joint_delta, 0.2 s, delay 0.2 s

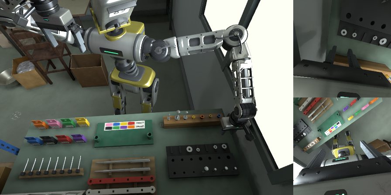R joints 138 20 -77 88 -41 115 -95, 275 -52 544, 0 0 -100, 0 -100 0, 110. L joints 44 113 -81 95 106 -56 1, 201 608 105, -1 0 -100, 38 -93 0, 35. Torso joints 448. Base. Camera 634 390 881, -54 -24 -81, -33 94 -6

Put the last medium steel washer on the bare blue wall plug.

L486401498405488518499500 B500500500
